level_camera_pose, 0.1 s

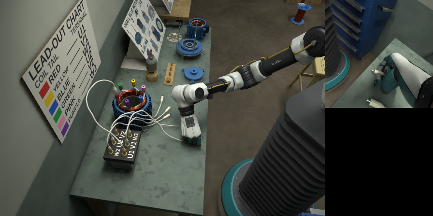R 148 915 582, 21 98 -1, 11 -4 -99, 1, tips 18 34 106, 19 57 108, 6 44 66, -10 42 59, -21 41 53. Base. Camera 911, 0 77 64, 100 0 0
R537729395521598499511496401001t500500500i500500500m500500500r500500500l500500500 B500500500

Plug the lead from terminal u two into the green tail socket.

R537729395521598499511496401004t500497501i499502500l500501499
